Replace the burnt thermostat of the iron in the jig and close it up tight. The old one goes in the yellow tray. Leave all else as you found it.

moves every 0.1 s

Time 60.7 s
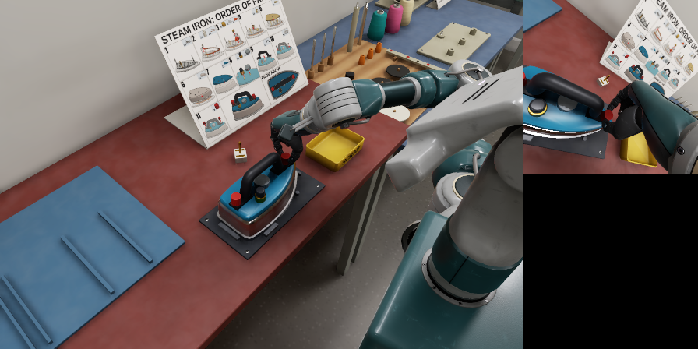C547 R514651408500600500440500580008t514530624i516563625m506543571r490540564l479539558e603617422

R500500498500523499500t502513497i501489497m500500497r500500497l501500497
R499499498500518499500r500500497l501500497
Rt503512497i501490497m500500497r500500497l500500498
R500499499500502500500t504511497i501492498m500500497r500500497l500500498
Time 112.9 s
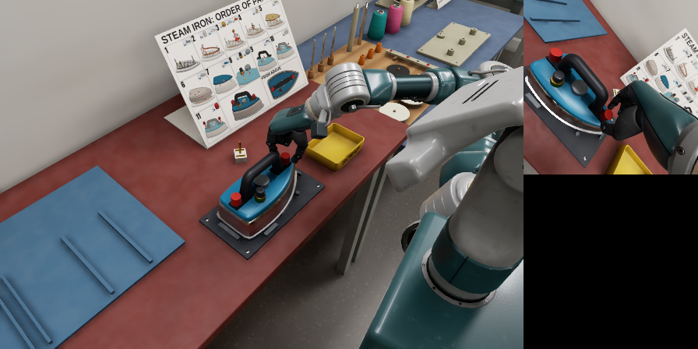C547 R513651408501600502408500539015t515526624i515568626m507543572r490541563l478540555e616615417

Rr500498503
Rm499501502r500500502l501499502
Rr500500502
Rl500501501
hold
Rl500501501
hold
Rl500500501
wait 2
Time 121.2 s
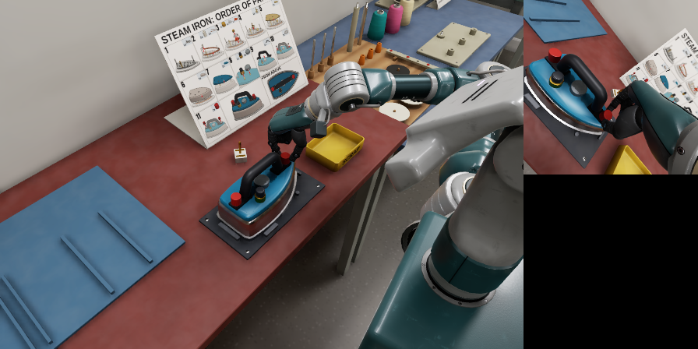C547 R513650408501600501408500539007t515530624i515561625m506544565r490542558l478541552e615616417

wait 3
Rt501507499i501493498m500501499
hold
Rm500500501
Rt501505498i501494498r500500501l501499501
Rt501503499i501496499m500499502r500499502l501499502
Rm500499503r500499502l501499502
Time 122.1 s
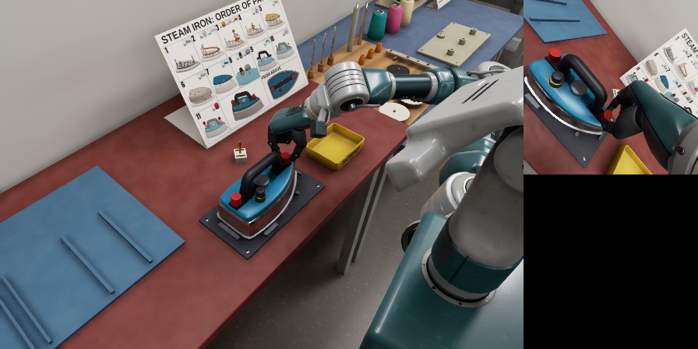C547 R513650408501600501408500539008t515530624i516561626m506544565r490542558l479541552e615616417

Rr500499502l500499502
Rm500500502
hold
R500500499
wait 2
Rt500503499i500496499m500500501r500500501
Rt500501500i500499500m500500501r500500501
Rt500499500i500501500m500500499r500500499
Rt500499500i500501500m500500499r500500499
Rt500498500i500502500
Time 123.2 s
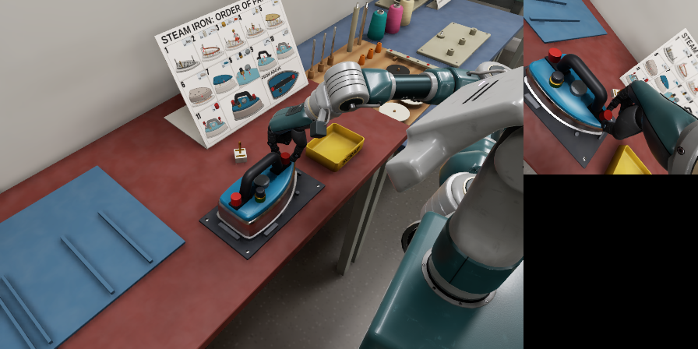C547 R513650409501600501408500539010t515528624i516563626m507544567r490542559l478540554e615616417

Rt500497500i500503500
Rt500496500i500504500
Rt500498500i499504500m500500502r500500502l500500502
Rm500500505r500499505
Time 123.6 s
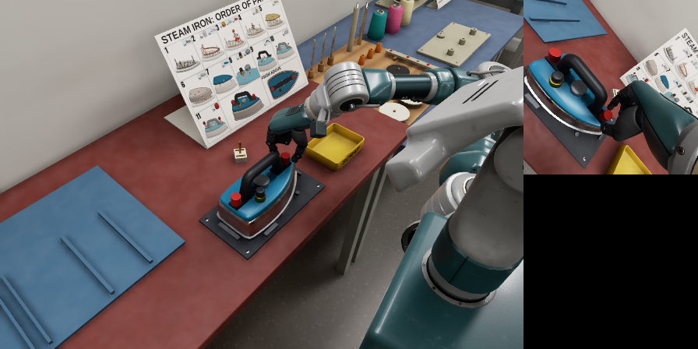C547 R513651409501600501408500539016t515525624i515567626m507544568r490541561l478540555e615616417

Rt500501500m500500505
Rm500500505r500499503l500500502
Rm500500502r500500502
Rm499500502l500500502
Rl501499502
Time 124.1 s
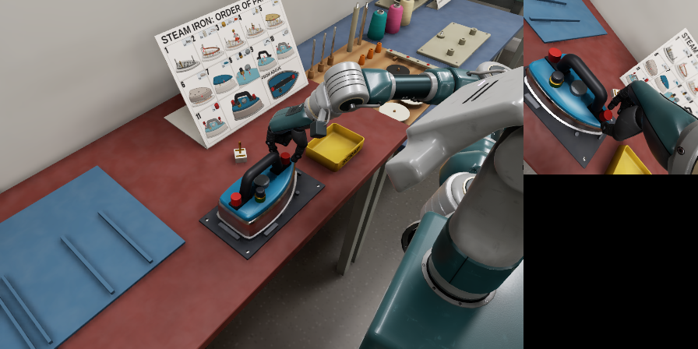C547 R513651409501600501408500539015t515526624i515568626m506543574r490541565l478540558e615616417

Rm500500501r500500501l501499502
hold
hold
R500499498500507500500
R500499498500519500500
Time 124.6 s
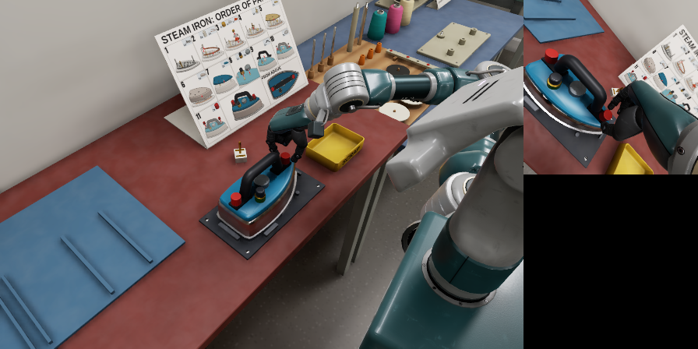C547 R513650408501600501411500546015t515526624i515568626m507543574r490541566l479539559e615616417

R500500498500528500500
R500500498500530500500
R500499498501530501500
R500499498501529501500
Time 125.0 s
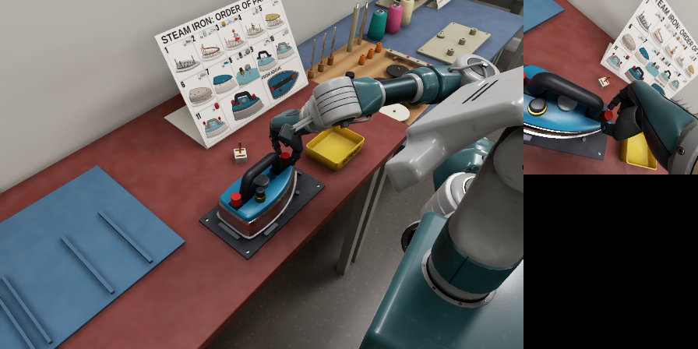C547 R513651408500600501440499580015t515526624i515568626m507543574r490541566l479539559e605614421

R499499498500529500500
R499499498500530500500
R500499498500531500500
R500500498500526499500
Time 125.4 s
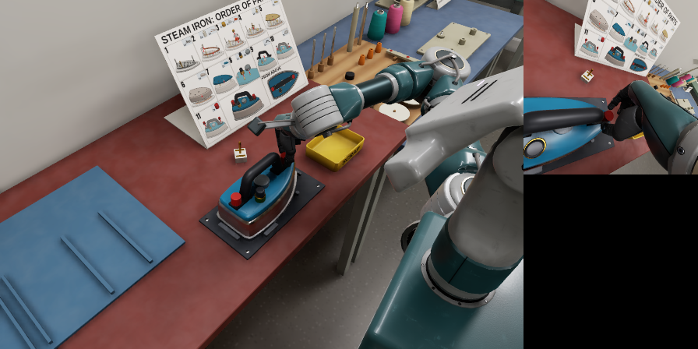C547 R513650408499600501480499598015t515526624i515568626m507543574r490541566l479539559e591612425

R500500499500514499500
hold
hold
R501499498
hold
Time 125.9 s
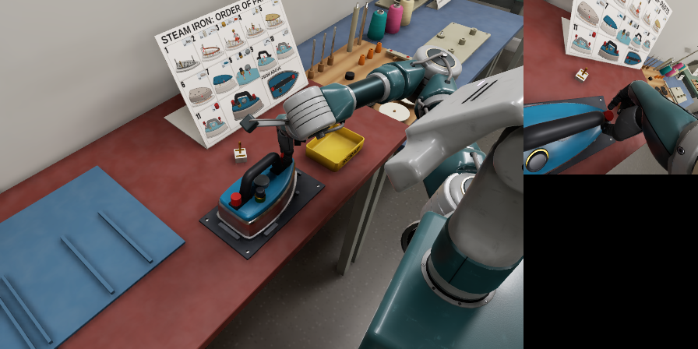C547 R513650408500600500487500599015t515526624i515568626m507543574r490541566l479539559e586611425

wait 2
Rt500504500i500494500
Rt500505500i500493500
Ri501493499
Rt500504500i501493499
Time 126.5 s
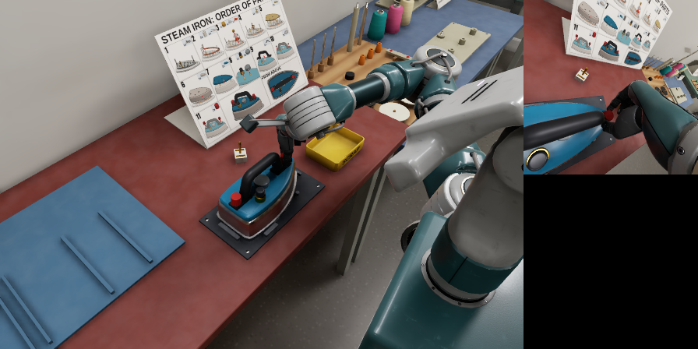C547 R513650408500600501487500599008t515530625i515562626m507543574r490541566l479539559e586611425

Rt500501500i500496499
Rt501505498i501492498m500500498r500500498l500500499
Rt501508498i502490497m500500497r500500497l500500497
Rt501508498m500500497l501500497
Rt501508498i502490497m500500497r500500497
Rm500500497r500500497l501501498
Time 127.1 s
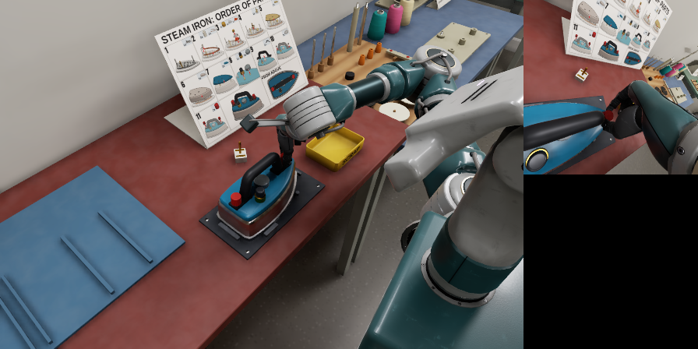C547 R513651408500600501487500599007t515530624i516561626m507544570r491540562l479539556e586611425

Ri501490497m500500497l500500498
Rm500500497r500500497l500500498
Rm500500497l500500498
Rm500500497r499500497l500501498
hold
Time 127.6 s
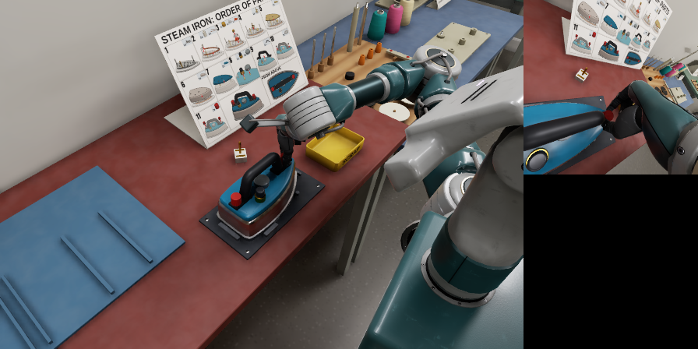C547 R513651408500600501487499599007t515531624i515561626m507544565r490540558l479540553e586611425

Rm500500497r500501498l500501498
hold
hold
Rm500501499r499501499l500501499
hold
hold
Rr500502499
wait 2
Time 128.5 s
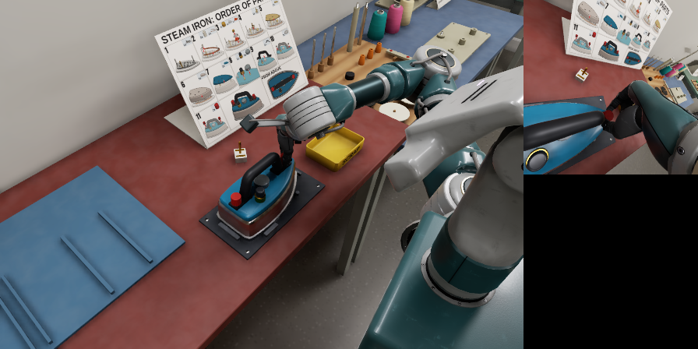C547 R513651408500600501487499599007t515531624i515561626m507545562r490543556l478542550e586611425

hold
hold
R501499499501495500500
R501499499500484500500
R500499498500474500500
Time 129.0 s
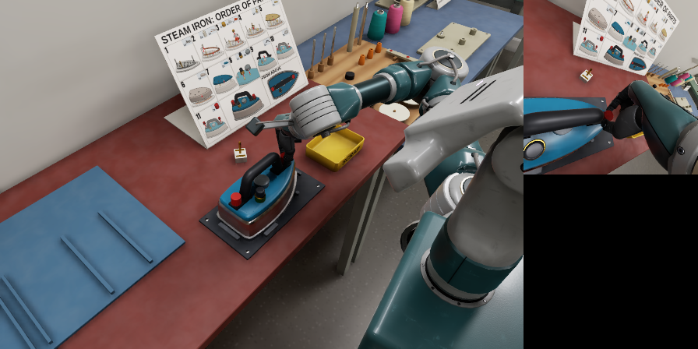C547 R513650408501600501471500596007t516530624i515560626m507545562r490543556l478542550e590612425

R500499498500470500500
R500499498500470500500
R500499498500470500500
R501500498500470500500
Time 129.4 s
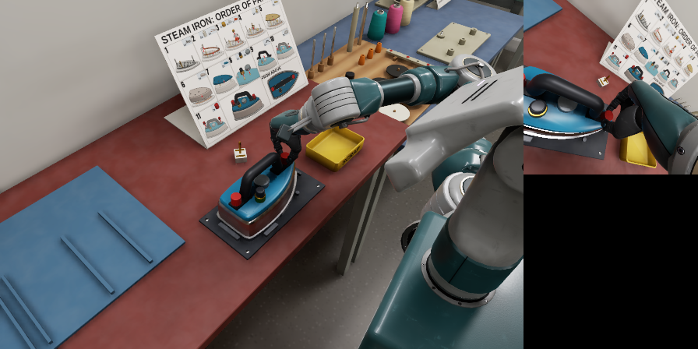C547 R513650408501600501432500574007t516530624i515560626m507545562r490543556l478542550e604614422

R501500498500470500500
R500499499500470500500
R500499499500472500500
R501499499500483500500
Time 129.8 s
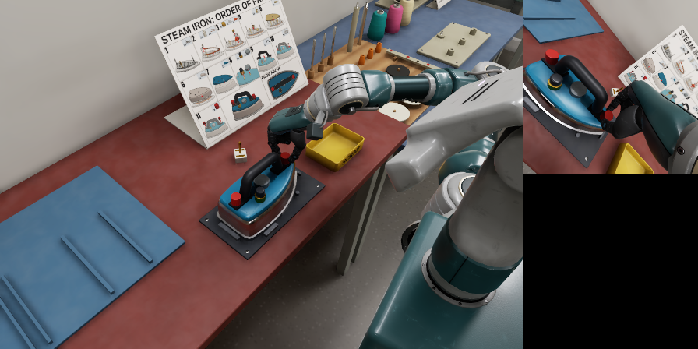C547 R513650408501600502409500540007t516530624i515560626m507545562r490543556l478542550e614616417

hold
Rt498508498
hold
R500499499500500500500
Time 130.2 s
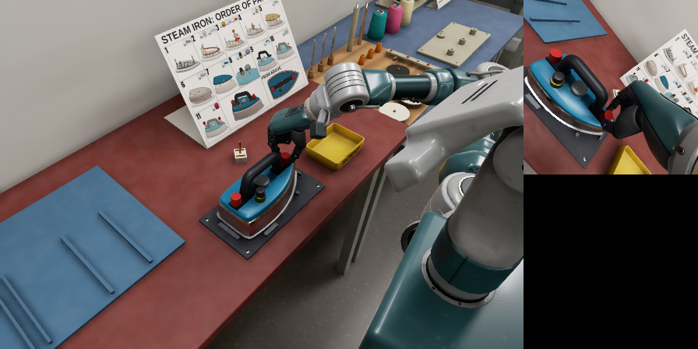C547 R513650408501600502408500539007t516530624i515560626m507545562r490543556l478542550e615616417

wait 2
R501498498
hold
R500497499
hold
R500499498
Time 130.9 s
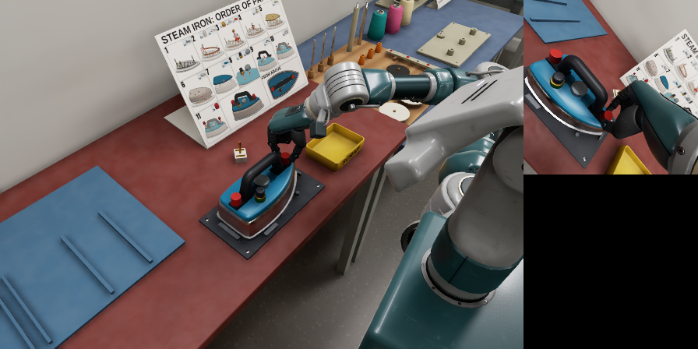C547 R513650408501600502408500539008t516530624i515560626m507545562r490543556l478542550e615616417

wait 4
R501499499
hold
hold
hold
R500499499
hold
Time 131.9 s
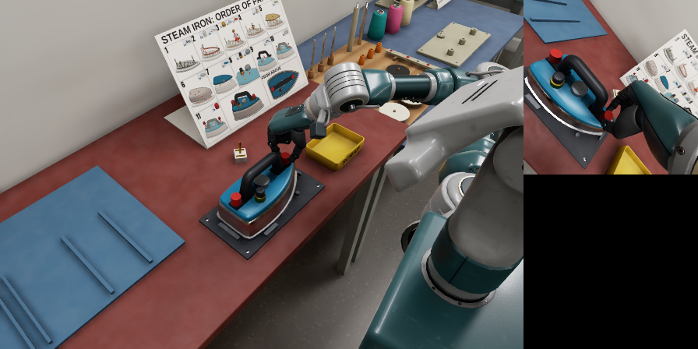C547 R513650408501600502408500539007t515530624i515560626m507545562r490543556l478542550e615616417

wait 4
R500500498
hold
hold
Rt500507498i501492497
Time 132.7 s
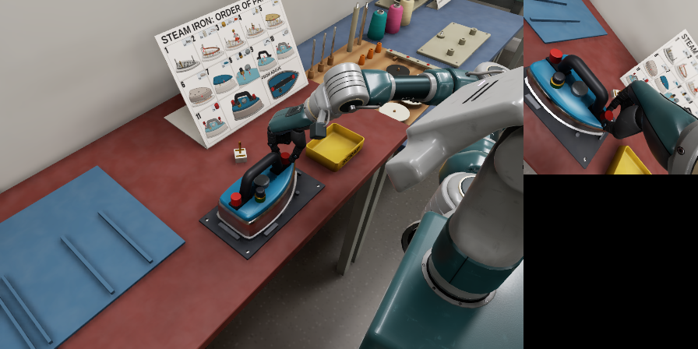C547 R513650408501600502408500539008t515530624i516560625m507545562r490543556l478542550e615616417

Rt500503499i500497499
Rt500499500i500501500
Rt500499500i500501500
Rt500498500i500502500
Rt500498500i500502500
Rt500496500i499505500m500500501
Rt500497500i500505500m500500502r500499502l500499501
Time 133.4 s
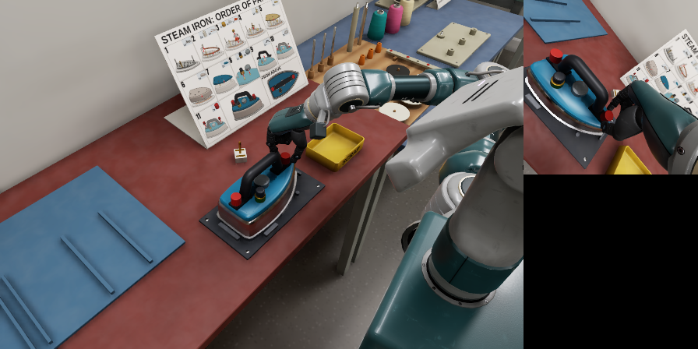C547 R513651408501600502408500539014t515526624i515566626m507545563r490543556l478542550e615616417

Rt500499500i500504500m500499507r500498506l501498505
Rm500499505r500498504l500498504
Rm499500506r500498506l501499506
Rm499501504r500499505
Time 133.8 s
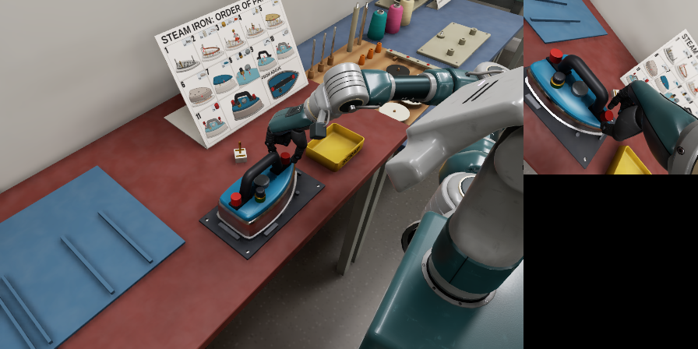C547 R513651408501600502408500539016t515525624i515569626m506544570r490540563l479539557e615616417

Rr500499505l501500504
Rm500500502r500500502l500500502
Rm500500502r500500501
hold
Rm500500501
Rm500499501
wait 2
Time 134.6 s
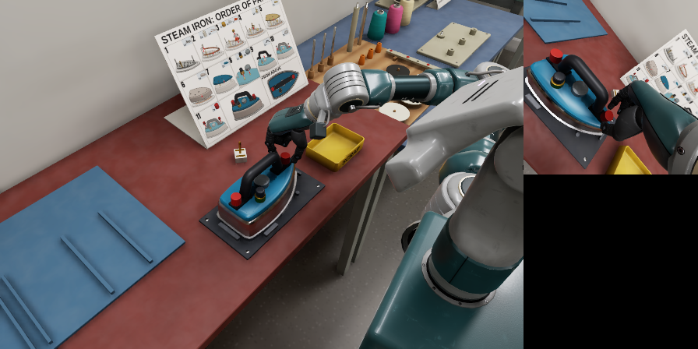C547 R513651408501600502408500539016t515525624i515569626m506543574r490540566l479539559e615616417

R500499499500505500500
R500499499500517500500
R500500498500526500500
R500500498501530501500
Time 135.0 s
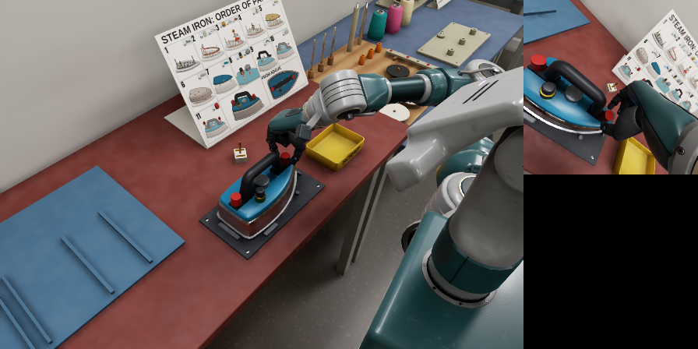C547 R513651408501600501422500562016t515525624i515569626m506543574r490540566l479539559e611616419

R500499499501530501500
R500499499500528500500
R500499499500528500500
R500499499501529500500
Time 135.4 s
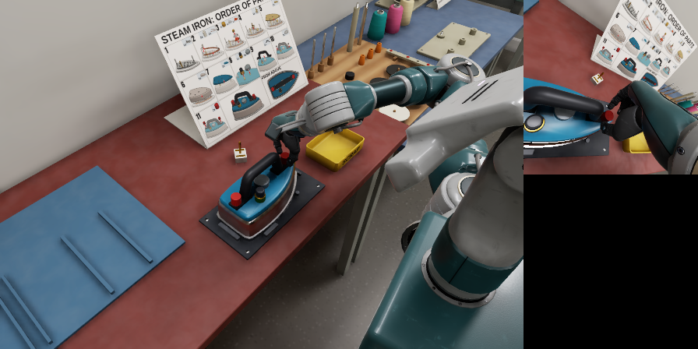C547 R513650408500600501456499590016t515525624i515569626m506543574r490540566l479539559e599615423

R500499499501530500500
R500500498500529500500
R500500498500518499500
R500499498500506499500
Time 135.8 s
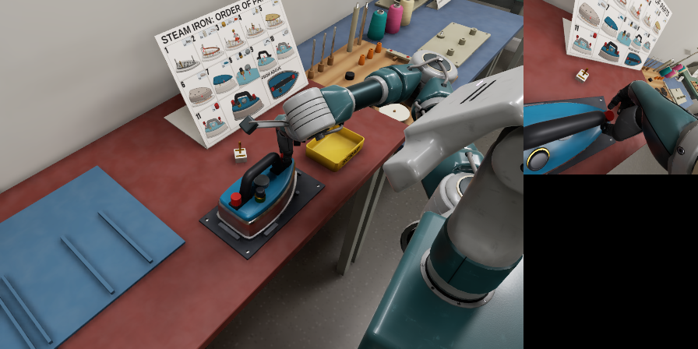C547 R513651408501600501487499599016t515525624i515569626m506543574r490540566l479539559e585614426

hold
hold
R500500499
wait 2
R501499498
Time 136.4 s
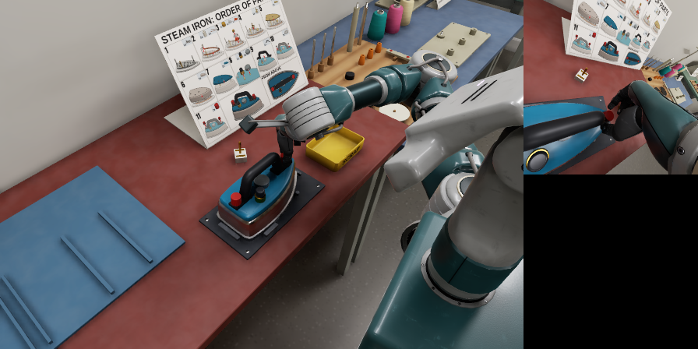C547 R513651408501600501487499599016t515525624i515569626m506543574r490540566l479539559e585614426

hold
hold
Rt500503500i500496500
Rt500505500i500494500
Ri500494500
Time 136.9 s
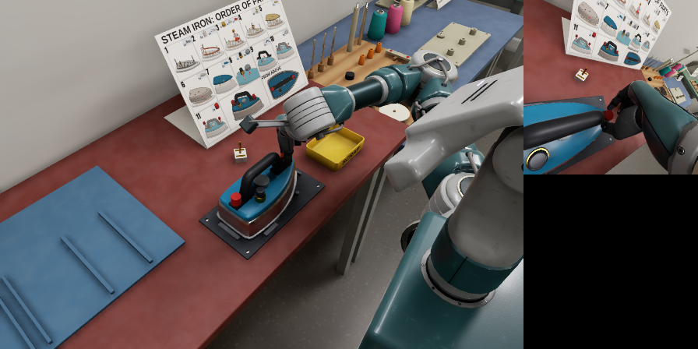C547 R513650408501600501487499599010t515529624i515564626m506543574r490540566l479539559e585614426

Rt500504500i500494500
Rt500504500i501494500
Rt500501500i500497499
Rt500505498i501493497m500500499r500500499l500500499
Rt500508497i501490496m500500497r500500497l500500497
Rl501500497
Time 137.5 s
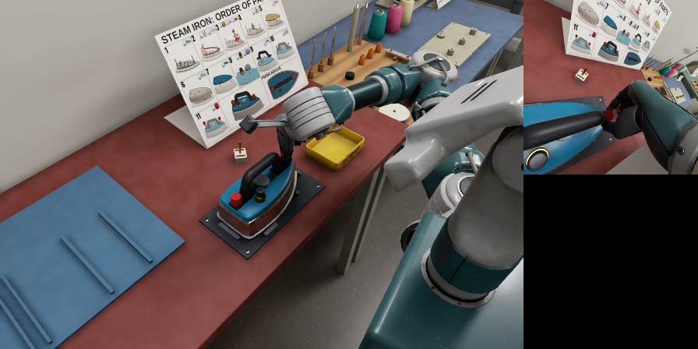C547 R513651408501600501487499599007t515531624i515561625m506543572r490540564l479539557e585614426

Rt501508498m500500497r500500497
Rm500500497r500500497l501501498
Rm500500497l500500498
Rm500500497r500500497l500500498
Rm500500497l500500498
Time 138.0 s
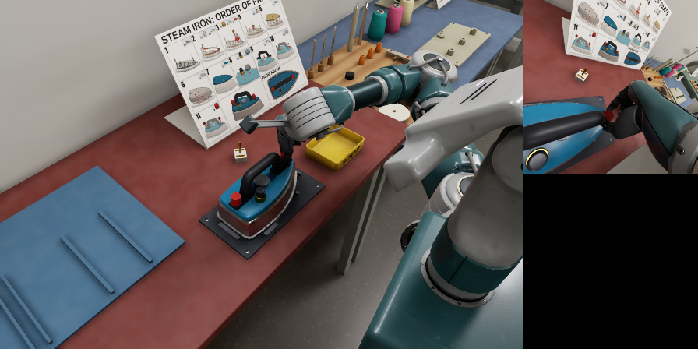C547 R513651408501600501487499599007t515531624i515561625m506544568r490540560l479540554e585614426

Rm500500497r500501497l500501498
hold
Rm500500497r500501498l500501498
hold
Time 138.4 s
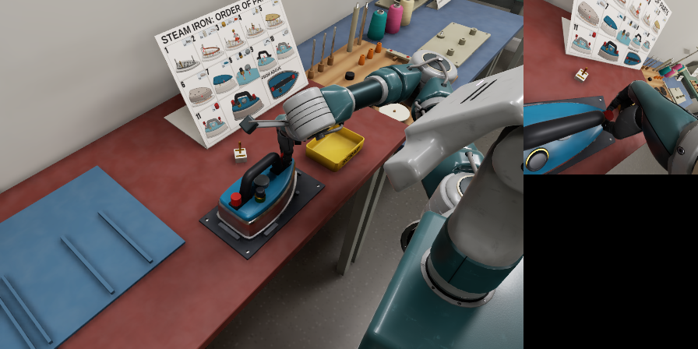C547 R513651408501600501487499599007t515531624i515561625m506544564r490541557l479541552e585614426

hold
Rm500501499r499501499l500501499
hold
hold
Rr500502499
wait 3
R500499499500493500500
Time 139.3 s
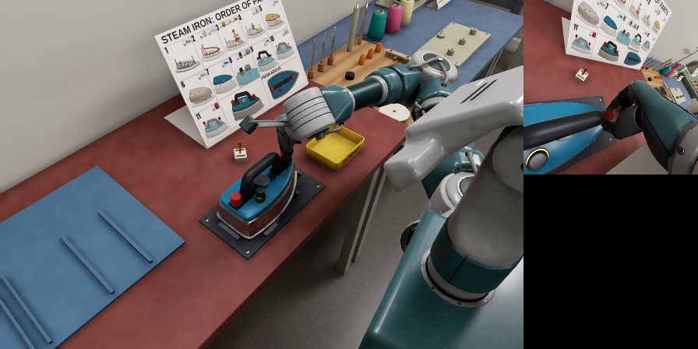C547 R513651408501600501486499599007t515531624i515561625m507545563r490543555l478542550e585614426

R500499499500481500500
R501499499500473500500
R500499498500470500500
R500499498500471500500
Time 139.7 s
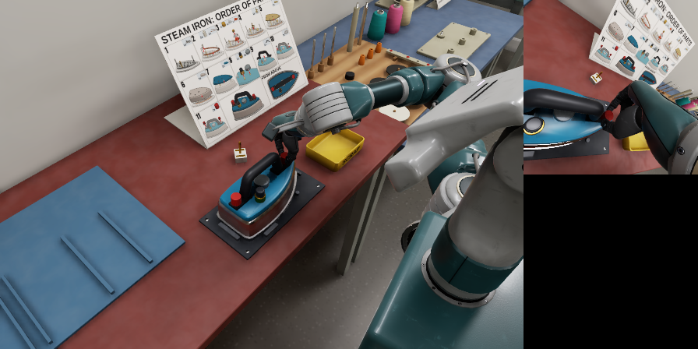C547 R513651408501600501449499586007t516531624i516561625m507545563r490543555l478542550e597615424

R500499498500471500500
R500499498500471500500
R501499499500471500500
R501499499500470500500
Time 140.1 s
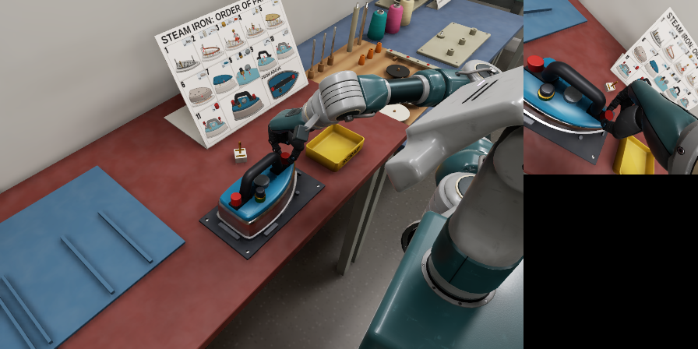C547 R513650408501600502417500556007t516531624i515561625m507545563r490543555l478542550e610616419

R500499499500473500500
R500499499500485500500t498508498
hold
hold
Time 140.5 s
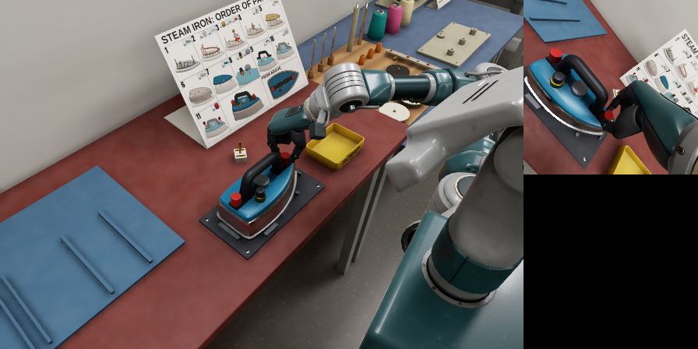C547 R513650408501600502408500539007t516530624i516560625m507545563r490543555l478542550e614617417

R500499499500500500500
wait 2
R500498498
hold
R500498499
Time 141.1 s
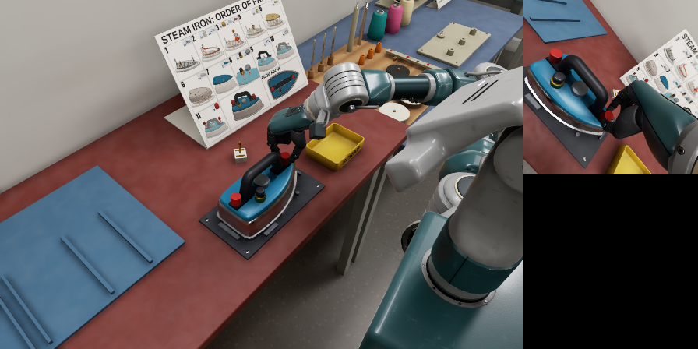C547 R513650408501600502408500539007t516530624i516560625m507545563r490543555l478542550e614617417

R500497499
hold
R500499499
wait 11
R500500498
hold
hold
hold
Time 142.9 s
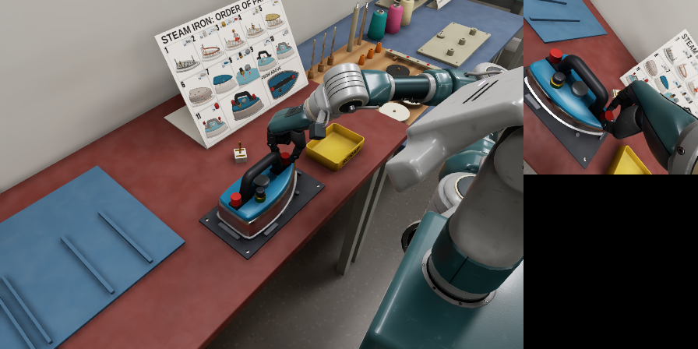C547 R513650408501600502408500539009t515529624i516561625m507545563r490543555l478542550e614617417

hold
Rt500505499i501495499
Rt500501500i500499500
Rt500499500i500501500
Rt500498500i500501500
Rt500498500i500502500
Rt500497500i500503500
Ri500504500m500500501r500499501l500500501
Ri500504500m500499505r500498504l500498504
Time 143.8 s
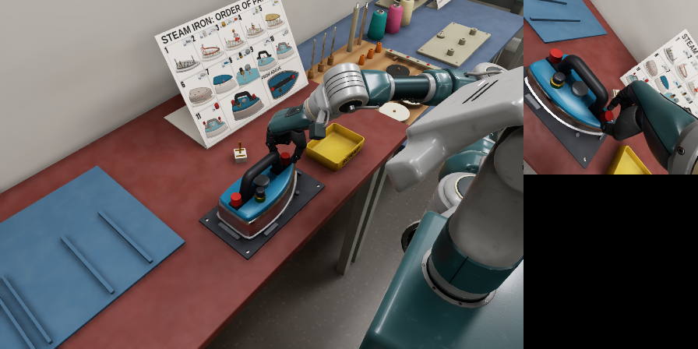C547 R513651408501600502408500539014t515526624i516565625m507545563r490543556l478542551e614617417

Rm500499504l501497504
Rm500499507r500498506l500499503
Ri500501500m500500504r500500504l500500502
Rm500501504r500500504l500500502
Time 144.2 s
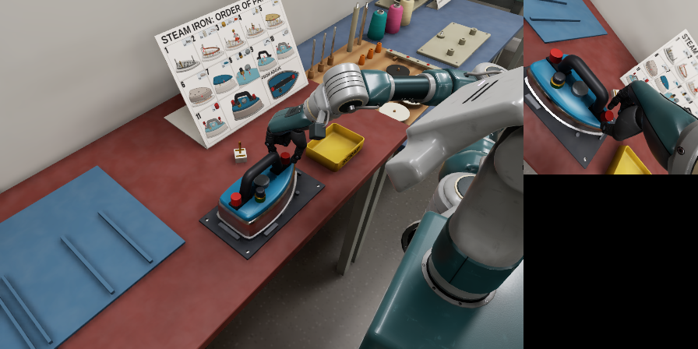C547 R513651408501600502408500539015t515525624i516568625m507543570r490541563l478540555e614617417

Rm500500502r500500502
Rm500500502r500500502l501500502
Rm500500502r500500502
Rm500500502l500500502
Rr500499501
Rl500500501
Rl501500501
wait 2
Rt500505500i500495500
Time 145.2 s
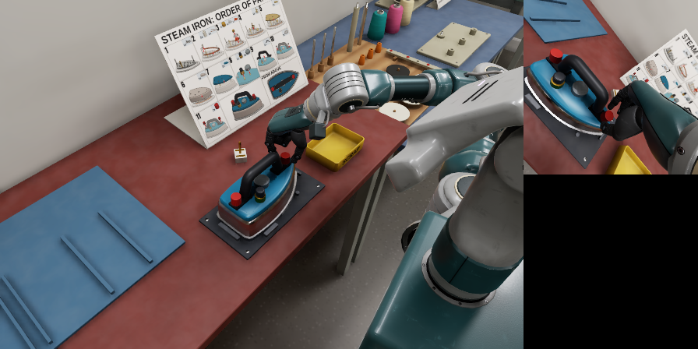C547 R513651408501600502408500539015t515526624i516568625m507543574r490540566l479540559e614617417

hold
Rt500505500i500495500
Rt499500500i500495500
Rt500499500i500495500
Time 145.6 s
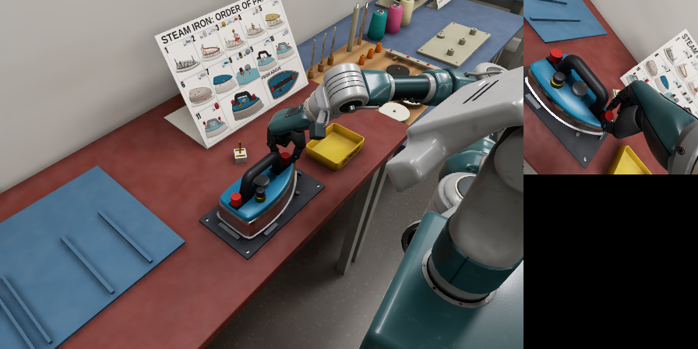C547 R513651408501600502408500539009t515529625i516562626m507543574r490540566l479540559e614617417

Ri500494500
Rt500505499i500496499
Rt500510498i501493497m500500497r500500497l500500498
Rt501511497i502492496
Rt501511497i502491497m500500497r500500497l500500497
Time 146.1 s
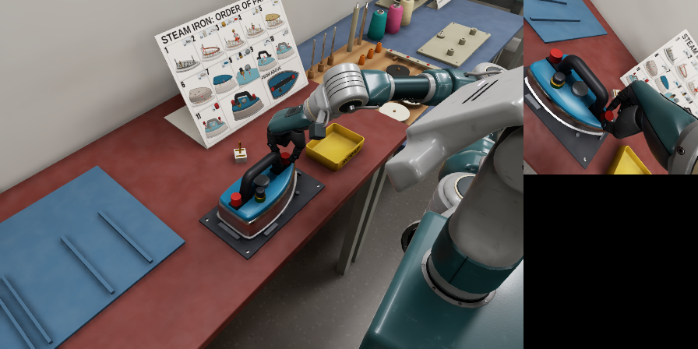C547 R513651408501600502408500539007t515530624i516560625m507544572r490540564l479540558e614617417

Rm500500497r500500497
R500499499m500500497r500500497l501500498
Rm500500497r500500497l501501498
hold
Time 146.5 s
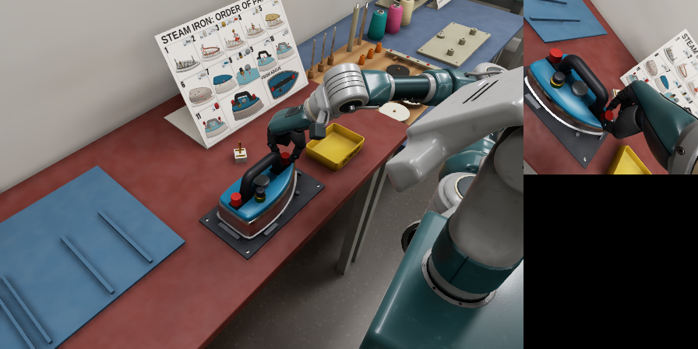C547 R513651408501600502408500539007t515530624i516560625m507544568r490540560l479540554e614617417

Ri501491497m500500497r500501497l500500498
hold
Rm500500497r500501498l500500498
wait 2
Rm500501498r500501499l500501499
hold
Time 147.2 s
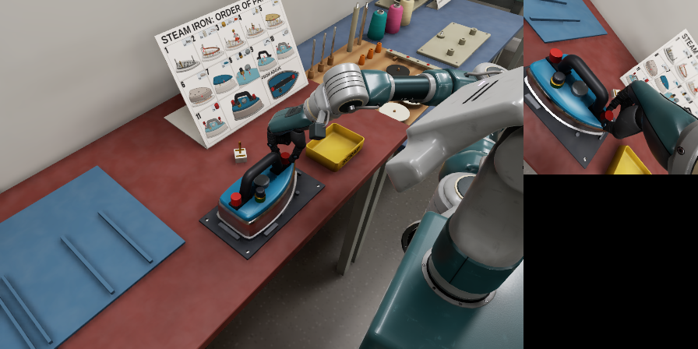C547 R513651408501600502408500539007t515530624i516560625m507544563r490541557l479541552e614617417

hold
Rr499501499
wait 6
Rt500506499i500495499
Rt500501500i500499500
Rt500499500i500501500
Rt500499500i500501500
Rt500498500i500502500
Rt500498500i500503500
hold
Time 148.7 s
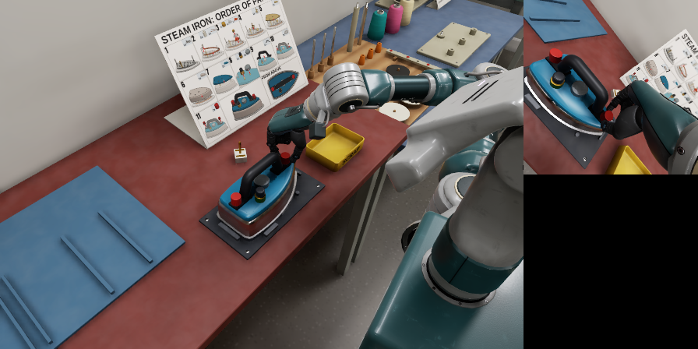C547 R513651408501600502408500539012t515527625i516563626m507545562r490542556l478541551e614617417

Ri500503500m500500502r500498502l500499502
Rt500501500i499502500m500498507r500498506l500499503
Rm499499509
Rm499500507l501499505
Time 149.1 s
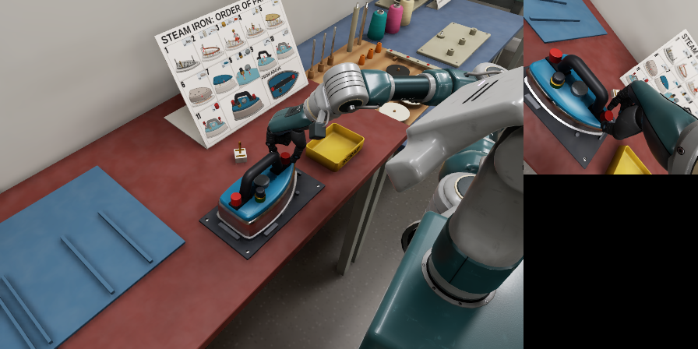C547 R513651408501600502408500539012t515527625i515566626m507543569r490540561l478540554e614617417

Rm500500504r500500502
Rm500500502r500500502l501499504
Rm500500502r500500502l500500502
Rr500500502
Rr500500502l500500501
hold
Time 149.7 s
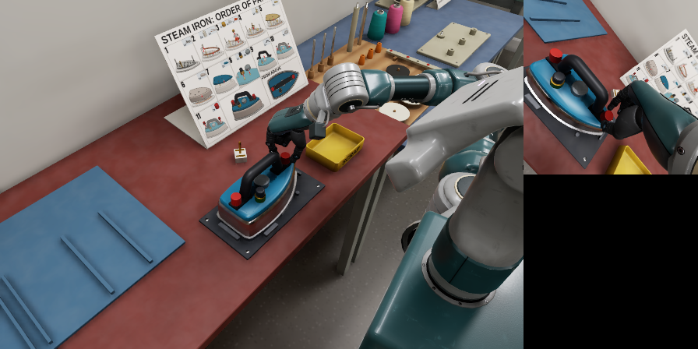C547 R513651408501600502408500539012t515528625i515566626m506543574r490540565l479539559e614617417

hold
R500500498500506500500
R500500498500518500500
R500500499501527500500
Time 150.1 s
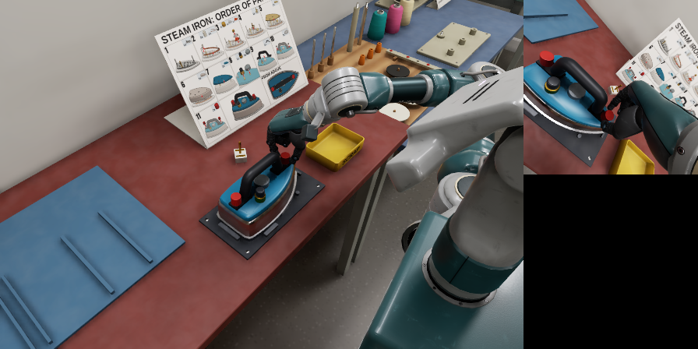C547 R513651408501600502416500554012t515528625i515566626m506543574r490540566l479539560e612617418

R500499499501530501500
R500499498501529501500
R500499498501528501500
R500499499500527500500
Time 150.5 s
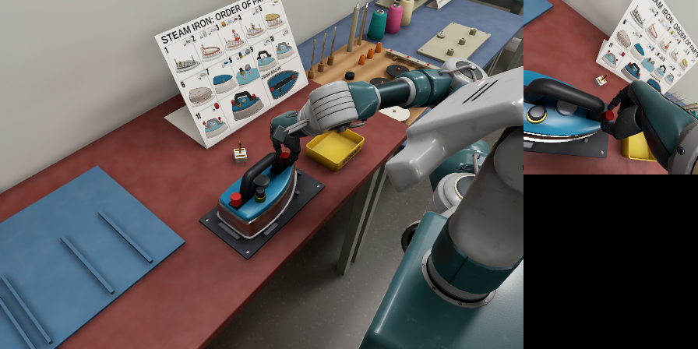C547 R513651408500600502447498585012t515528625i515566626m506543574r490540566l479539560e601617423

R500499499500526500500
R500500499501525500500
R500500498501524500500
R500500498500523500500
